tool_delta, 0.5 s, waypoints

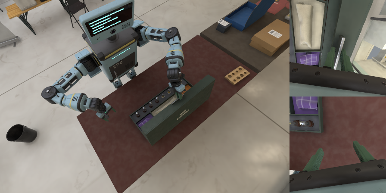R -357 1004 352, 19 98 -4, -61 9 -79, 80. L 171 900 440, 26 91 -33, 55 -42 -72, 16. Base. Camera 2036, -8 89 45, 100 9 0

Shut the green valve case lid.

R500500500 L500453495497500501499 B500500500
